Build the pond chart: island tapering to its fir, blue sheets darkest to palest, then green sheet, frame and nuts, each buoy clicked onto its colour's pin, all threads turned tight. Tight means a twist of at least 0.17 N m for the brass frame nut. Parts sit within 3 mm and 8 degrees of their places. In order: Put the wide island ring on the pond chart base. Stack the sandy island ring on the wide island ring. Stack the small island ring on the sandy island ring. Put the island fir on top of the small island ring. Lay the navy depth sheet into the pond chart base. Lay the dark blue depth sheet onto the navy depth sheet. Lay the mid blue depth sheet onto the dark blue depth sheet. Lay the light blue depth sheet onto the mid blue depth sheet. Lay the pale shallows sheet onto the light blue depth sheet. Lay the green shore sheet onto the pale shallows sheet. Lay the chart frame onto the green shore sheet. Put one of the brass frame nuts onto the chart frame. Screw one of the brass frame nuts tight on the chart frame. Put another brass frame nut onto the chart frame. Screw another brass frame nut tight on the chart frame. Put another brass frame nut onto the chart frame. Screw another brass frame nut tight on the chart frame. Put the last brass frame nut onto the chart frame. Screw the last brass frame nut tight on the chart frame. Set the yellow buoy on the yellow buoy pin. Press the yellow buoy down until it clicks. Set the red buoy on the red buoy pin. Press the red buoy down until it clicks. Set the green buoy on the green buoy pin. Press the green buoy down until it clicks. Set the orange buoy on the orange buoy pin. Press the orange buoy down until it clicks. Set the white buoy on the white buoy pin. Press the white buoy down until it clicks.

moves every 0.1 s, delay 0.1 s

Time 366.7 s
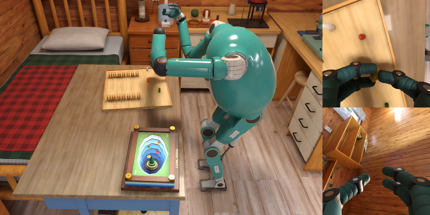C538 R508637688458445428587453485020t500480645i512518647m488518647e552725683 L494706612499600501599501484001t500510629i512493630m488492630e500660540

L497492446500461499500
L496490445500461500500e506488447
L496492446499462500500e510482448
L495491446499462499500e514485450
L494491448500462499500e517491452
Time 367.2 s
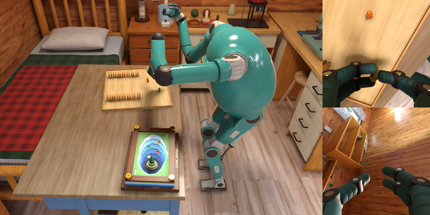C538 R508638688458445428587453485020t500480645i512518647m488518647e552726683 L493702582499600500584501554001t500510629i512493630m488492630e502654511

L494493449500461499500e520493454
L494493450499461500500
L494492452499462500500
L494494453499462499500
L494494454500462500500
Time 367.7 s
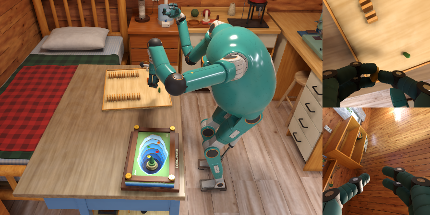C538 R508638688458445428587453485020t500480645i512518647m488518647e552725683 L490697555499600500527500596001t500510629i512493630m488492630e513650487

L493494455500461500500
L493494456500462500500
L494495456499462500500
L494495455499462500500
L493496453499462500500e528489480
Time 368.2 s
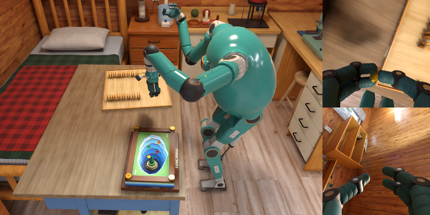C538 R508638688458445428587453485020t500480645i512518647m488518647e552725683 L486694530499600500456500590001t500510629i512493630m488492630e528646471

L493497453500462500500e527489483
L494498453500462500500
L494500452499462500500
L495501450499462500500
L495502450500461500500
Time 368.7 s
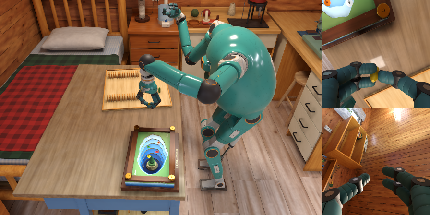C538 R508638688458445428587453485020t500480645i512518647m488518647e552725683 L483693504500600500407500538001t500510629i512493630m488492630e543641462

L495504451500462500500
L495506452499462500500
L497508454499462500500
L498510455499462500500
L497511456500462500500
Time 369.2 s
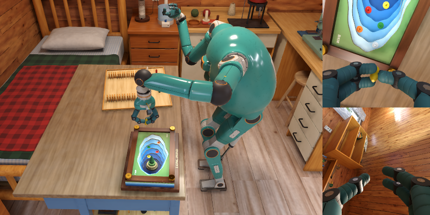C538 R508638688458445428587453485020t500480645i512518647m488518647e552725683 L481696477500600500406500467001t500510629i512493630m488492630e552640458

L497512457500462500500
L498512459499463501500
L498511460499466501500
L498509468499474500500
L499506479499482500500
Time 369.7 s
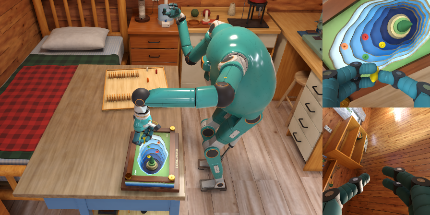C538 R508638688458445428587453485020t500480645i512518647m488518647e552725683 L479702455499600500448500415001t500510629i512493630m488492630e554641457

L500503489499490500500
hold
hold
hold
hold
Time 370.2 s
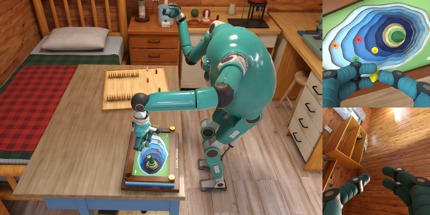C538 R508638688458445428587453485020t500480645i512518647m488518647e552725683 L479704451500600500459499409001t500510629i512493630m488492630e554642457

hold
L501502500501500500500
L502504499502500500500
L503505499
L503505499501500500500
L503505499502500499500
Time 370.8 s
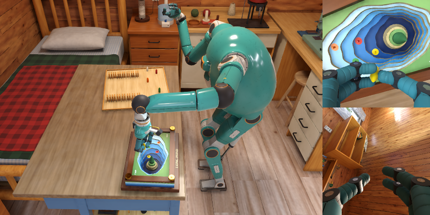C538 R508638688458445428587453485020t500480645i512518647m488518647e552725683 L480705450500600501459501409001t500510629i512493630m488492630e554642456

L503505498
L503505499501500500500
L503504499501500500500
L503504499502500500500
L503505499
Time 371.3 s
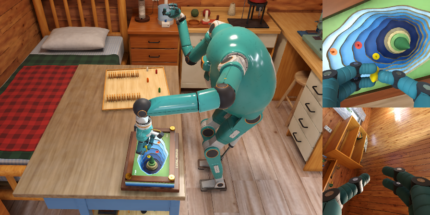C538 R508638688458445428587453485020t500480645i512518647m488518647e552725683 L482708450500600504459504409001t500510629i512493630m488492630e555642456

L503505498501500499500
L503505499501500499500
L503505499502500500500
L503505499
L502505499501500500500
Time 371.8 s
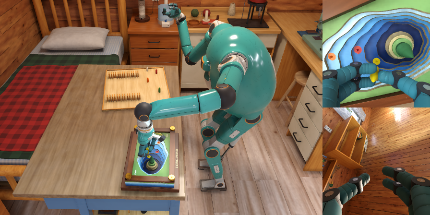C538 R508638688458445428587453485020t500480645i512518647m488518647e552725683 L483711449501600507459507409001t500510629i512493630m488492630e556642456

L502505499
L502505499501500500500
L502505500
L501506500
L500506500
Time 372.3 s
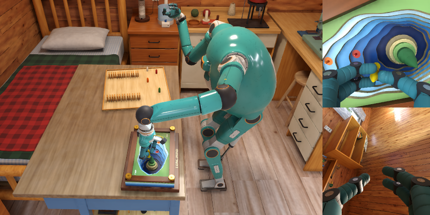C538 R508638688458445428587453485020t500480645i512518647m488518647e552725683 L484713449501600508459508409001t500510629i512493630m488492630e556643455

L500506500
hold
hold
hold
L500502500t500499499i500500499m500501499
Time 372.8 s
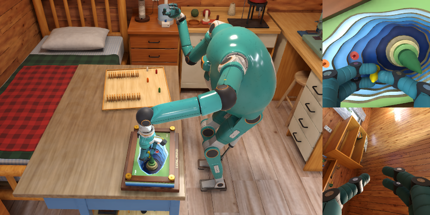C538 R508638688458445428587453485020t500480645i512518647m488518647e552725683 L485715449501600508459508409000t500510628i512493630m488492630e556643455

Lt500503500i500496500m500497499
Lt500506501i500492501m500493500
Lt500506502i500492502m500493501
Lt500504501i500494501m500494501
hold
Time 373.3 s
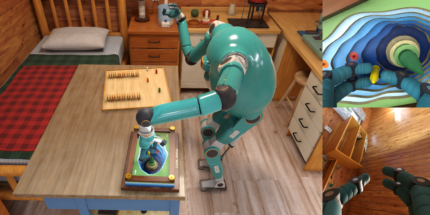C538 R508638688458445428587453485020t500480645i512518647m488518647e552725683 L485716449501600508459508409013t500516629i512486631m488486630e556643455

Li500499500m500499500
hold
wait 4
L500494500
L500486500
L501483503497500500500
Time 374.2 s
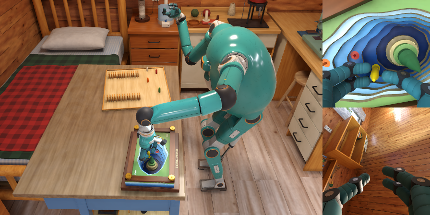C538 R508638688458445428587453485020t500480645i512518647m488518647e552725683 L485714449501600508459508409016t500517629i512484631m488484631e556643455

L502485506493500501500
L502490505493500501500
hold
hold
Lt500497500i500503500m500502500
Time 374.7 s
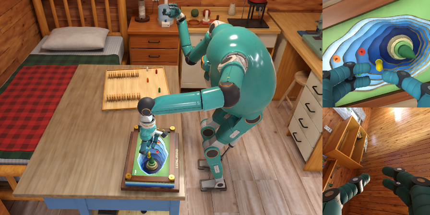C538 R508638688458445428587453485020t500480645i512518647m488518647e552725683 L485708450500600500459500409016t500517629i512484631m488484631e559640455

L500500500t500495500i500505500m500505500
Lt500495500i500505500
Lt500496500i500505500m500505500
Lt500497500i500505500m500505500
Lt500497500i500505500m500505500
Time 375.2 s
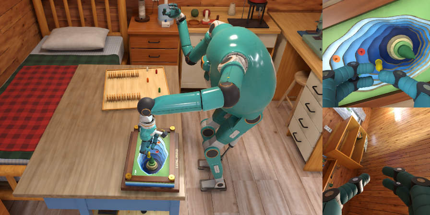C538 R508638688458445428587453485020t500480645i512518647m488518647e552725683 L485708450500600500459500409005t500511629i512490631m488490631e559640455

Lt500496500i500505500m500505500
Lt500496500m500504500
Lt500500499i500501500m500501500
L500503500t500496497i500504498m500504498
L500507500t500491494i500509495m500508495
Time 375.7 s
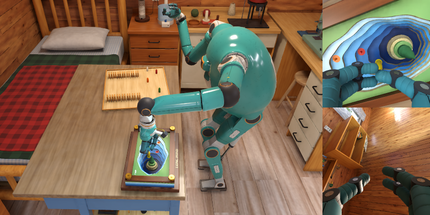C538 R508638688458445428587453485020t500480645i512518647m488518647e552725683 L485708450500600500459500409000t500508629i512495631m488495631e559640455

L500509500t500487491i500512492m500512493
L500509500t500491494i500508495m500508495
L500510500t500496498i500504498m500504498
L501512500t500500501i500501500m500501500
L501513500t500498500i500502499m500502499
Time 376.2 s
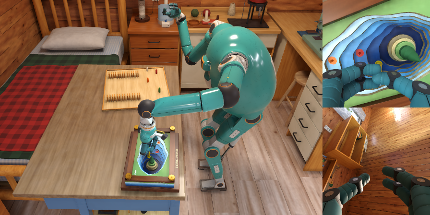C538 R509638688458444428587453485020t500480645i512518647m488518647e552725683 L485711450499600500459500409000t500503625i512499628m488499628e558641455

Lt500493497i500506497m500506497
Lt500492496i500507496m500507496
L501511501501501499500
L501511501
Lt500493497i500506497m500506497
hold
L501504501
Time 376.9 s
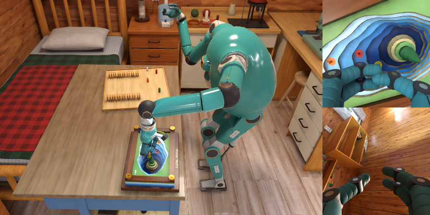C538 R509638688458444428587453485020t500480645i512518647m488518647e552725683 L485711450499600500459500409000t500503624i512499627m488499627e559641455

L501495502t500494497i500505497m500505497
L500487509t500495496i500504497
L499480519t500497497i500502498m500502498
L497482536t500500499i500499500m500499500
L496489551t500509502i500490502m500490502
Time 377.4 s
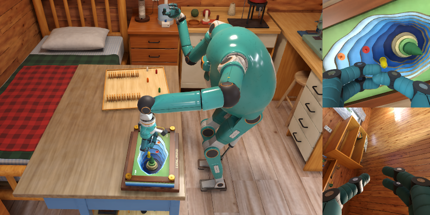C538 R508638688458445428587453485020t500480645i512518647m488518647e552725683 L485706454500600501458501409000t500503625i512499627m488499627e559640455

L496494558t500515504i500484503m500484503
L497494560t500515504i500484503m500484503e485501505
L498494560t500509503i500491502m500491502
L498495561t500503501m500497501
L498497561i500500501
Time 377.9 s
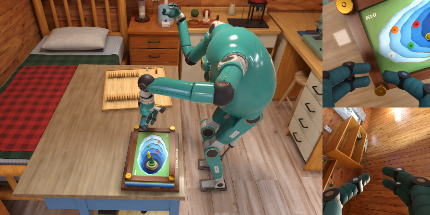C538 R508638688458444428587453485020t500480645i512518647m488518647e552726683 L483702485500600501458500409020t500519629i512483631m488483631e553640457

L499498560t500499500i500501500m500501500
L500499561t500498500
L500500560500500500500
L500501561i500501500m500501500e463508524
L500501560e464506527
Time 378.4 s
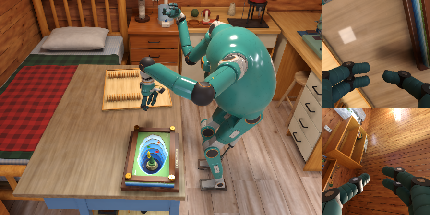C538 R508638688458445428587453485020t500480645i512518647m488518647e552726683 L483701518500600500458500409018t500518629i512483631m488483631e535646465

L501501560i500501500m500501500
L502502561t500499501i500501500m500501500
L502502560
L502503560t500499500
L503503560
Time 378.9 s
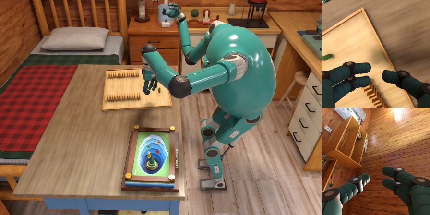C538 R508638688458444428587453485020t500480645i512518647m488518647e552725683 L483702551500600500459500409016t500517630i512484631m488484631e515650484

L504503560
L504504560
L504505560e483501552
L505506559
L506507560
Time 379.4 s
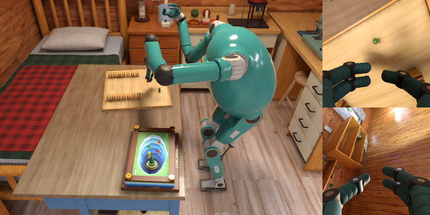C538 R508638688458444428587453485020t500480645i512518647m488518647e552725683 L485704584501600500459500409015t500516629i512484631m488484631e502652512

L507508559
L507507559
L507508556
L507508552
L505505539
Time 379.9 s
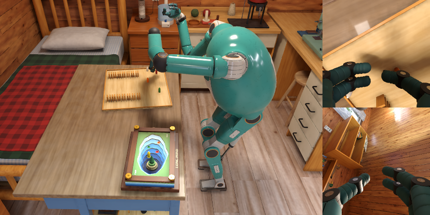C538 R508638688458445428587453485020t500480645i512518647m488518647e552725683 L489708616501600500459500409015t500516629i512484631m488484631e500654543

L503503526
L502502513
L501501505
hold
hold
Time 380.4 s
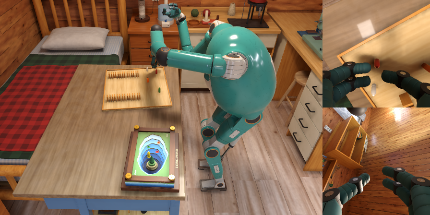C538 R508638688458445428587453485020t500480645i512518647m488518647e552725683 L490709629500600501459501409015t500516629i512484631m488484631e503654555

L499508499
L498515498
L498519498
L499519499500500501500
L500516500
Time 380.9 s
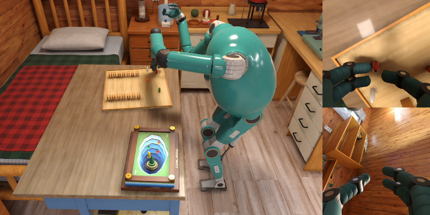C538 R508638688458445428587453485020t500480645i512518647m488518647e552725683 L490715629500600501459501409015t500516629i512484631m488484631e503657555

L500512500
hold
L500502500
L500500500t500496500i500505500m500504500
Lm500505500
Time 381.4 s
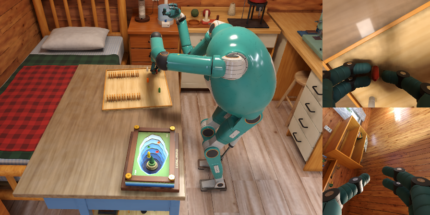C538 R508638688458445428587453485020t500480645i512518647m488518647e552725683 L490720629499600501458500409015t500516629i512484631m488484631e503660555

L500500500t500496500i500506500m500505500
Lt500496500i500506500m500505500
Li500506500m500505500
Lt500501500i500503500m500505500
Lt500500499i500501499m500501499
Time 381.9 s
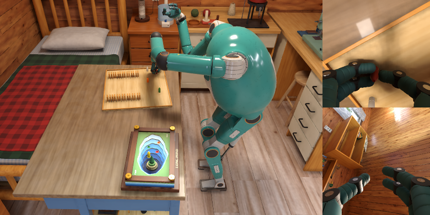C538 R508638688458445428587453485020t500480645i512518647m488518647e552725683 L490720629499600501459500409003t500511630i512492631m488491631e503660555

Lt500497498i500502498m500501498
Li500502498m500501498
Lt500498499
L500501500t500498499i500502499m500503499
hold
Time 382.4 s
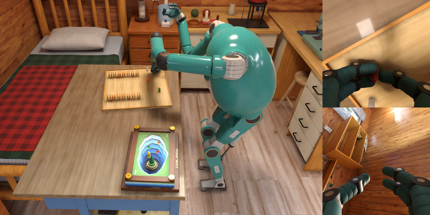C538 R508638688458445428587453485020t500480645i512518647m488518647e552725683 L490720629499600501459500409002t500511629i512493630m488492630e503660555

hold
hold
L500494500
L500488499
L499479494500499500500
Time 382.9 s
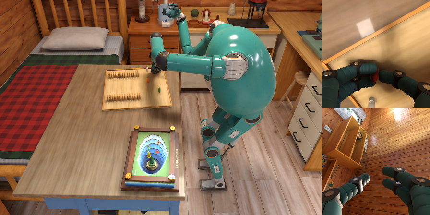C538 R508638688458445428587453485020t500480645i512518647m488518647e552725683 L490720629499600501458500409002t500511629i512493630m488492630e503660555

L498474485
L496475467499498500500
L493480451499496500500
L492483442500495499500
L493484441500495499500t500497499i500503499
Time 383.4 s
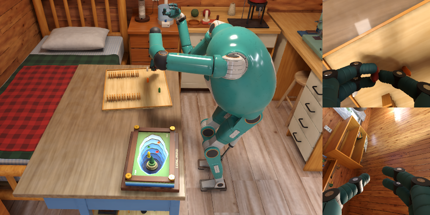C538 R508638688458445428587453485020t500480645i512518647m488518647e552725683 L488708615499600500462500408002t500511629i512493630m488492630e500653541

L493485441500495499500
L493486441499495499500t500496498
L493487440499495500500m500503498
L493488440499495500500i500503498
L493489439500494499500
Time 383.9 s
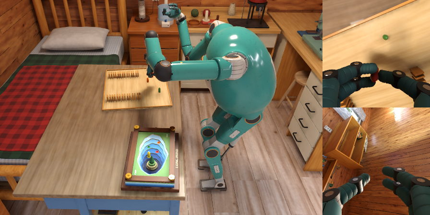C538 R508638688458445428587453485020t500480645i512518647m488518647e552725683 L484699583499600500471500404001t500511629i512494631m488492630e503650511

L493491439500494499500
L493492439499494500500
L494493440499493500500
L494493440500493499500
L494494440500494499500
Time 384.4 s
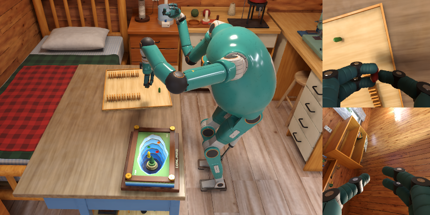C538 R508638688458445428587453485020t500480645i512518647m488518647e552725683 L481694549499600500482500402000t500511629i512494630m488492630e516647484

L495495438499493500500
L496497439499493500500
L498499439500493500500e535490474
L500501439500493500500
L502503439499493500500
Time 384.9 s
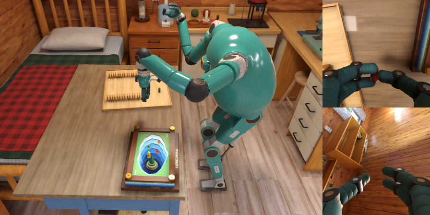C538 R508638688458445428587453485020t500480645i512518647m488518647e552725683 L479692516500600501495501400000t500511629i512494630m488492630e534643467

L504505439499493500500
L507508440500492500500
L510511441500492500500
L513513442499492500500
L515515443499492500500
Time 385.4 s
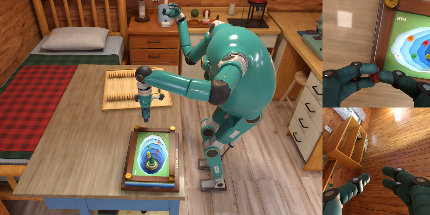C538 R508638688458445428587453485020t500480645i512518647m488518647e552725683 L482696483500600501509501400000t500511629i512494630m488492630e552639458

L514515447500493500500
L512513452500494500500
L509510464499495500500
L506506477499497500500
L504503488
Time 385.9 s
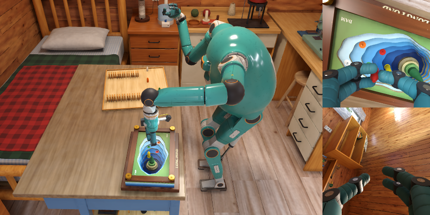C538 R508638688458445428587453485020t500480645i512518647m488518647e552725683 L488703456500600500522500402000t500511629i512494630m488492630e563637455

hold
hold
hold
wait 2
L501502501
L502504501501500501500
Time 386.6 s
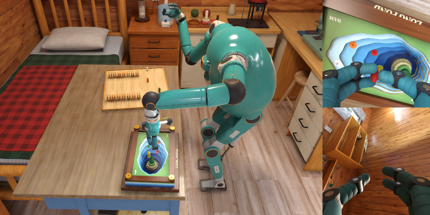C538 R508638688458445428587453485020t500480645i512518647m488518647e552725683 L489704453500600500523500403000t500511629i512494630m488492630e563636455

L503505501
L503505501
L503505501
L504505501
L503504501501500500500
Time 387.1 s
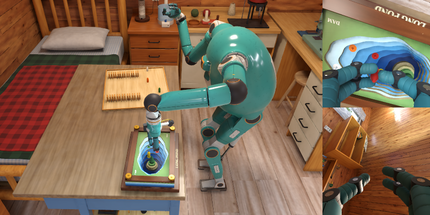C538 R508638688458445428587453485020t500480645i512518647m488518647e552725683 L491706453499600501522501403000t500511629i512494630m488492630e565636455

L503504501
L503505501
L503505501
L503505502
L503505502501500501500
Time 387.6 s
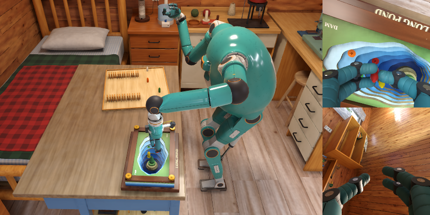C538 R508638688458445428587453485020t500480645i512518647m488518647e552725683 L492709454499600501522502403000t500511629i512494630m488492630e566635455

L502505501
L502505500
L501505500
L501505500
L501506500
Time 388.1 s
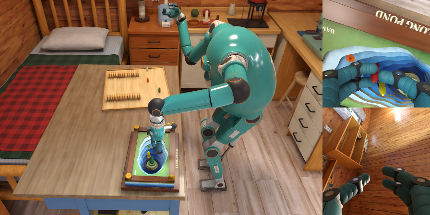C538 R508638688458445428587453485020t500480645i512518647m488518647e552725683 L494711454498600502523503403000t500511629i512494630m488492630e567635455

L500506500
L500504500
L500502500
hold
hold
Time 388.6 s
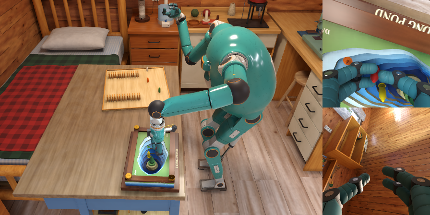C538 R508638688458445428587453485020t500480645i512518647m488518647e552725683 L494714454498600502522503403000t500510629i512494630m488492630e567635455

hold
L500502501
L500503501
hold
L500500500
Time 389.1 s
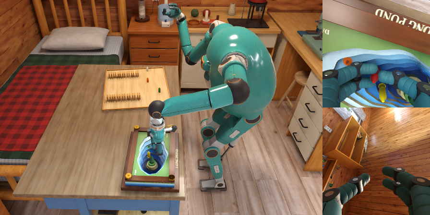C538 R508638688458445428587453485020t500480645i512518647m488518647e552725683 L494714454498600502523503403000t500510629i512494630m488492630e567635455

hold
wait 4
Lt500498499i500501499m500502499
Lt500501500i500497500m500498500
Lt500505501i500492501m500494501
Lt500506501i500491501m500493501
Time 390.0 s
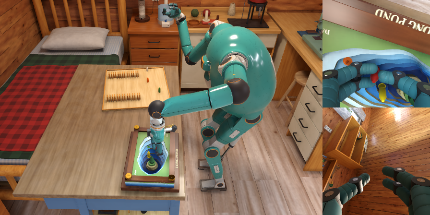C538 R508638688458445428587453485020t500480645i512518647m488518647e552725683 L494714454498600502522503403002t500511629i512493630m488492630e567635455

Lt500506501i500492501m500493501
Lt500503500i500496500m500496500
Lt500501500i500499500m500499500
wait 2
L500501500
hold
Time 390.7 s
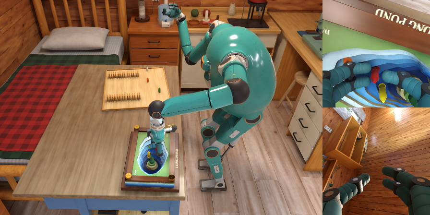C538 R508638688458445428587453485020t500480645i512518647m488518647e552725683 L494714455498600502522503403016t500517630i512484631m488484631e567635455

L500500500
L500495500
L499488500
L499485502499500499500
L499484505498500498500
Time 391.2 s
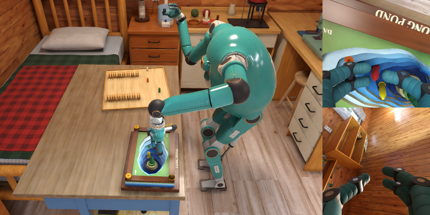C538 R508638688458445428587453485020t500480645i512518647m488518647e552725683 L494712455498600502522503403016t500517630i512484631m488485631e567635455

L499488505498500498500
hold
hold
hold
Lt500494500i500505500m500505500
hold
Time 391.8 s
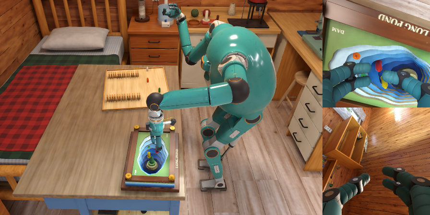C538 R508638688458445428587453485020t500480645i512518647m488518647e552725683 L493707456500600500522500403016t500517630i512484631m488485631e566635455

L500500501t500495500i500505500m500505500
Lt500496500i500505500m500505500
L500500500t500497500i500505500m500505500
Lt500496500i500505500m500505500
Lt500496500i500504500m500504500
